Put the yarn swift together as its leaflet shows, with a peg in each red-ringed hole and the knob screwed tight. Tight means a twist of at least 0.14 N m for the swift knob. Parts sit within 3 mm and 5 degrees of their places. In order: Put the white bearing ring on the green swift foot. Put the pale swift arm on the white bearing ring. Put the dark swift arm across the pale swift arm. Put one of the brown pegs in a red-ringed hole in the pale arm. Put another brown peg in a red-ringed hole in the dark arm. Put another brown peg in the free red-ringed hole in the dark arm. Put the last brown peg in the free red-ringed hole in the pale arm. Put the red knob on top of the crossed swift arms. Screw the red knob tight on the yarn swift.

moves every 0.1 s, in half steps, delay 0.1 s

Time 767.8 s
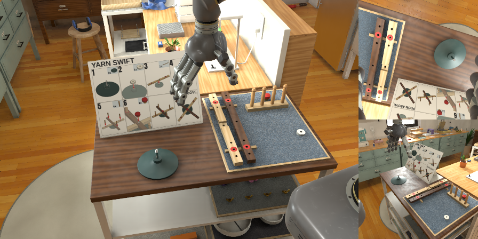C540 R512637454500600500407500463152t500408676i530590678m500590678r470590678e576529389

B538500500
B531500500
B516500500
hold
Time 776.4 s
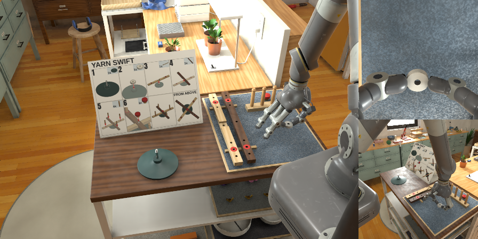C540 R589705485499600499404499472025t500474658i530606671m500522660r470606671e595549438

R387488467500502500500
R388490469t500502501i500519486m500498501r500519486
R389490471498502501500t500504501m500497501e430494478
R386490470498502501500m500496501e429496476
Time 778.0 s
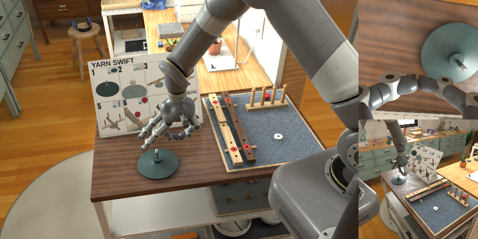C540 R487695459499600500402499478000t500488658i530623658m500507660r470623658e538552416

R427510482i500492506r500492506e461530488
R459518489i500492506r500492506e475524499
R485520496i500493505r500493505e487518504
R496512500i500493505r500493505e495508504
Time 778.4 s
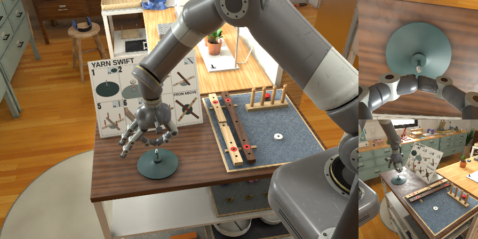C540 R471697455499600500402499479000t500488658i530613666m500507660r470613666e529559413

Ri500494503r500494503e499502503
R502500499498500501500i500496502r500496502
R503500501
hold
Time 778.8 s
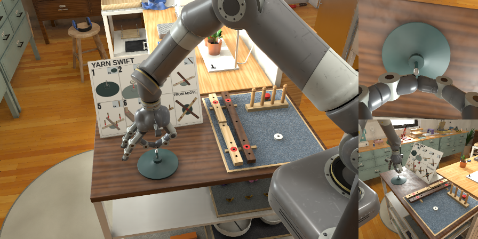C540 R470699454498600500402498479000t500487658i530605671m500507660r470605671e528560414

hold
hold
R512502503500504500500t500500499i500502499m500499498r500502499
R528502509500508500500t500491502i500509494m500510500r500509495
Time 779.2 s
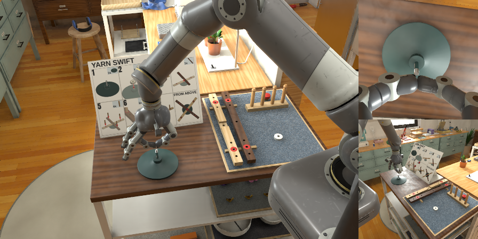C540 R471699455498600499402498479000t500487658i530605671m500507660r470605671e528560414

R556504515500514500500t500482500i500514491m500522500r500514491
R580506519500522500500t500480501i500514490m500524500r500515489
R599504526500526500500t500485500i500511492r500511491
R609502530500530500500t500491501m500508500
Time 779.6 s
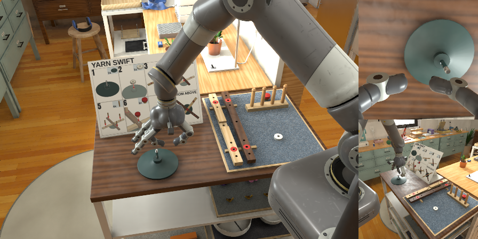C540 R485700458498600500400498493034t500471659i530620661m500528660r470621661e533556416

R615504532500530500500
R615506532500530500500t500498500i500501499
R612506531499532498500t500500499e539484517
R611506529499530498500e539486517
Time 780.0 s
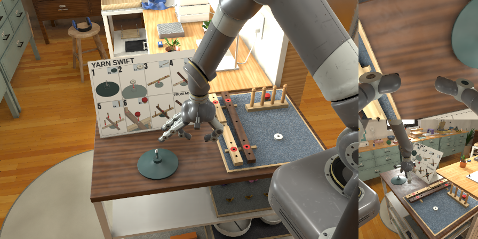C540 R510701465498600500401498517044t500465659i530624657m500532660r470625657e544551420

R610508527499530498500
R611508529499530498500
R613506528500530500500
R612504526500532500500
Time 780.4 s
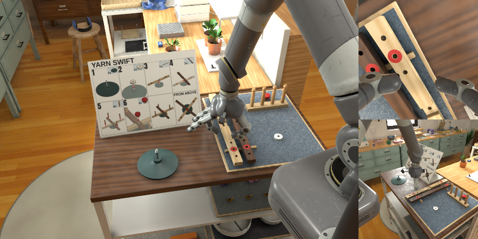C540 R535703472498600500408498539044t500465658i530625657m500532660r470625657e554548425

R612502526499532498500
R612504526499530498500
R614506530500530500500
R614506530500530500500
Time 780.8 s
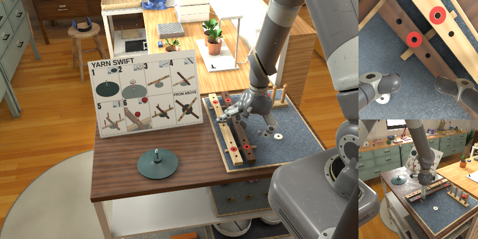C540 R560704478499600500420499561044t500465658i530625657m500532660r470625657e566547431

R601504527499526498500
R584504522499524498500
R559504516502518499500e521506512
R537502509502510499500
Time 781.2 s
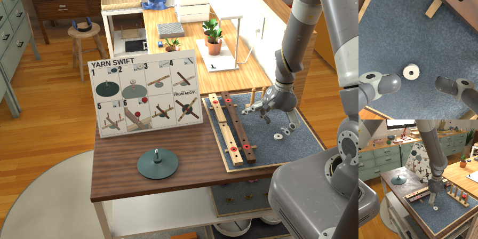C540 R582705484499600500434499575044t500465658i530625657m500532660r470625657e578549436

R517500503
R503500501
hold
hold
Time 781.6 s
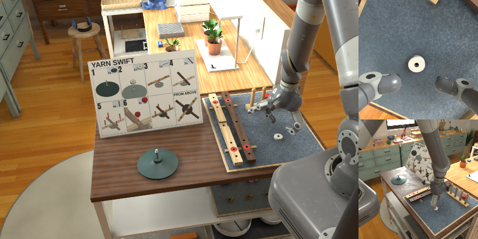C540 R585705484499600501436499577044t500465658i530625657m500532660r470625657e579549437

R500510500
R500522500
R502538499
R502550499
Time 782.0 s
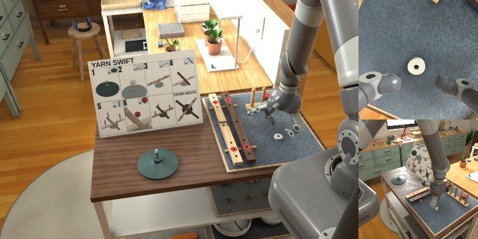C540 R585709484499600501436499577044t500465658i530625657m500532660r470625657e579551439

R502546499
R500534500
R500524500
R500518500
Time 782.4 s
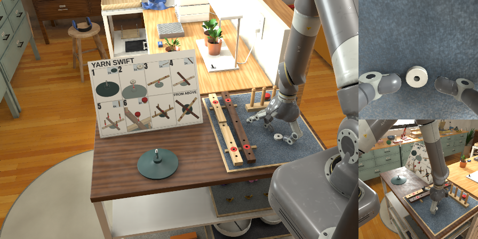C540 R585718484499600501436499577044t500465658i530625657m500532660r470625657e580557445

R500510500
hold
hold
R500502500t500506500m500495500
hold
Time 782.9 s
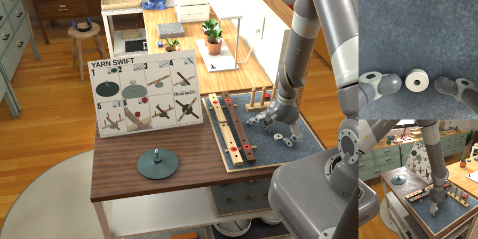C540 R585720484499600501436499577044t500465658i530625657m500532660r470625657e581559446

Rt500506500m500495500
Rt500504500m500495500
Rm500495500
Rt500498500m500495500
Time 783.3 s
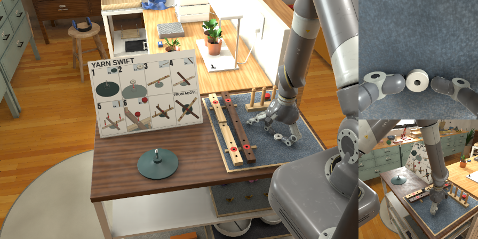C540 R585720484499600501436499577032t500471658i530625657m500527660r470625657e581559446

Rm500495500
Rt500499500i500499501m500499500r500499501
Rt500502500i500494505m500499499r500495504
Ri500493506r500493506
R500502500t500504500i500492506m500497499r500492506
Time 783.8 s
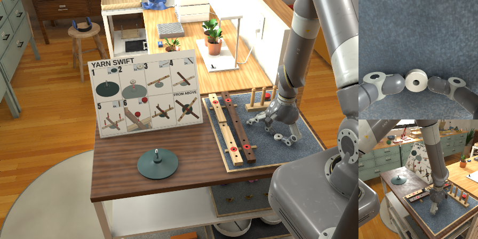C540 R585720484499600501436499577029t500470657i530623659m500523660r470623658e581559446

R500500500i500492506r500492506
R500494500i500492506r500492506
R500486500t500503499i500492506m500496499r500492506
R500466500i500493505r500493505
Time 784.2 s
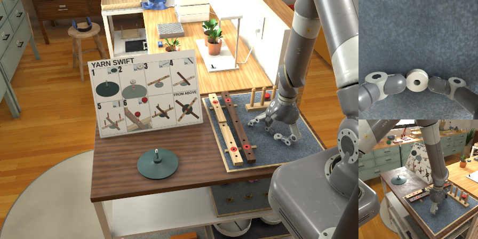C540 R585719484499600501436498577027t500472658i530615665m500523660r470615665e581559446

R499450498
R501452497
R502464499
R500480500
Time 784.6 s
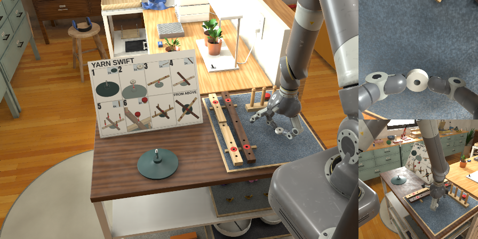C540 R585710484499600501436498577027t500472658i530608670m500523660r470608670e580552440

R498494501
hold
hold
R487498495
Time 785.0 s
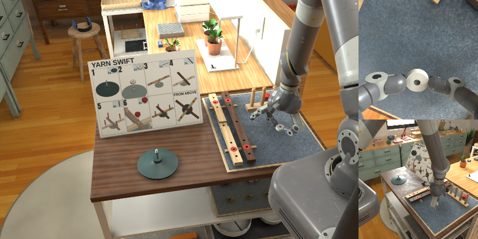C540 R585708484499600501436499577027t500472658i530608670m500523660r470608670e580550439

R469494490
R441492484500498500500
R417492480
R398490476499496498500
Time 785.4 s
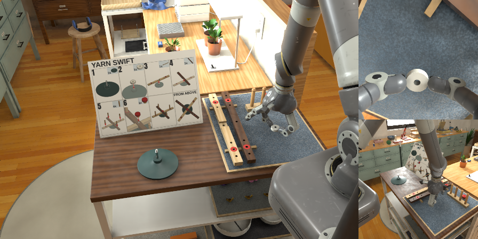C540 R578707482499600501436499577027t500472658i530608670m500523660r470608670e576549437

R385486473
R381484473498496501500e425494458
R382484472498494501500e431498458
R383484474e436500459
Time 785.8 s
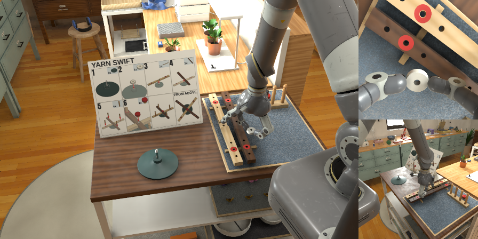C540 R553704476499600500434499575027t500472658i530608670m500523660r470608670e560548429

R383486474500496500500
R382486472500496500500
R383486467498496501500
R383486467499496503500
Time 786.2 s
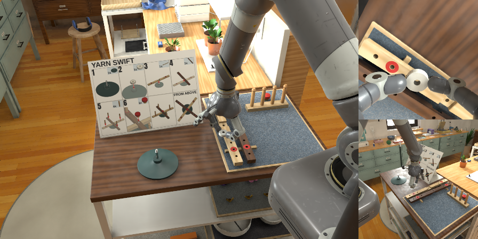C540 R527700470500600500431500573027t500472658i530608670m500523660r470608670e546548420

R385488468501496502500
R386490470500496500500
R384490471500496500500
R384490471500496500500
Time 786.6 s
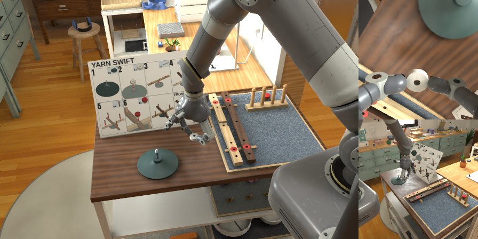C540 R501698463500600500429500571027t500472658i530608670m500523660r470608670e534551411

R389494471500496500500e450532469
R403502478501496502500e456534477
R423510483499496503500
R458516491
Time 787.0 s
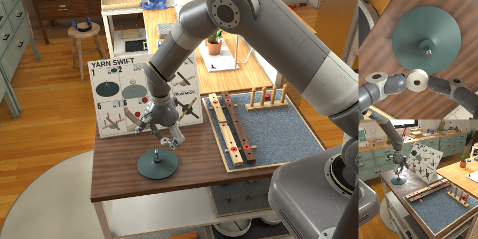C540 R476697457500600500427501569027t500472658i530608670m500523660r470608670e524558405

R485518496
R497512499
hold
hold
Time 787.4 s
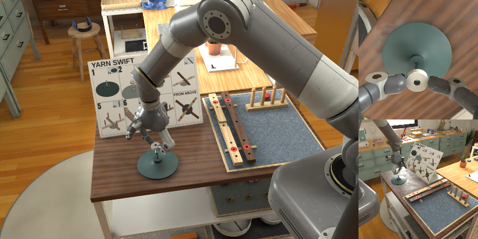C540 R470700455500600499427501568027t500472658i530608670m500523660r470608670e520563405

hold
hold
R501502497
R503506496
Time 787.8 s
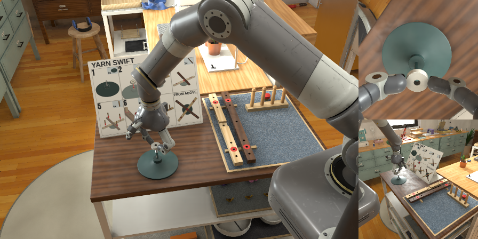C540 R470700455499600499427500568027t500472658i530608670m500523660r470608670e521562405

R501510497
R502514499
R503516501
R503520501
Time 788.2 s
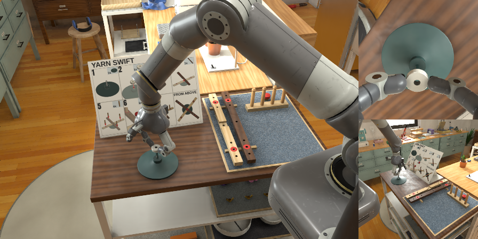C540 R471703455499600499427500568027t500472658i530608670m500523660r470608670e520563405

R500530500
R500538500
R500538500
R501534497
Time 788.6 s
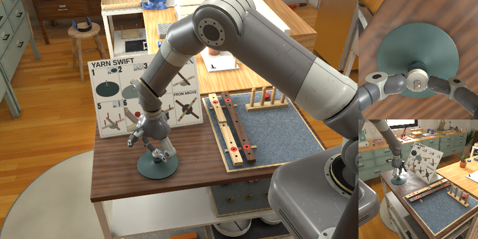C540 R471710455500600499427501568027t500472658i530608670m500523660r470608670e518567407

R502518499
R502506499
hold
hold
Rt500500502i500498501m500498501r500498501
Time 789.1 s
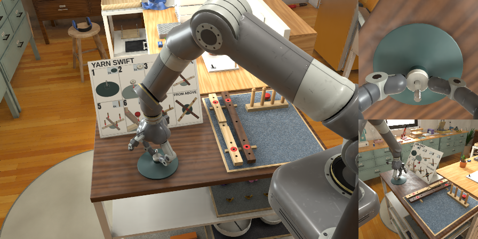C540 R471713455499600499427500568027t500473658i530608670m500523660r470608670e517570408

Rt500487513i500494503m500513512r500494503
Rt500463522i500489506m500539521r500489506
Rt500447516i500486506m500553516r500486506
Rt500449505i500488505m500546505r500488505
Rt500471499
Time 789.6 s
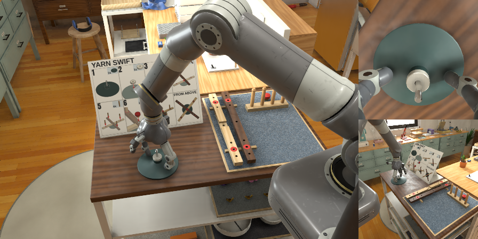C540 R471714455500600499427500568096t500440679i530597675m500560681r470597675e517570408

Rm500511498
Rt500494498m500508498
hold
R501494502t500506498i500491500m500493499r500491500
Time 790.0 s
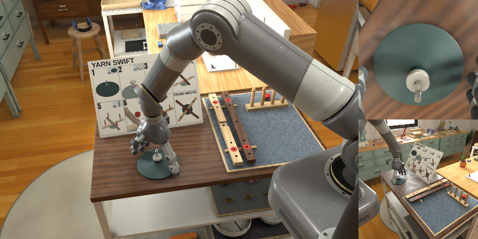C540 R471713455499600499427500568152t500411677i530591678m500586679r470591678e517570409

R501482502t500510499i500487500m500489499r500487500
R501468502t500510499i500488500m500489499r500488500
R503456501t500509500i500489500m500489500r500488500
R517456507500494500500t500508500i500488500m500488500r500488500
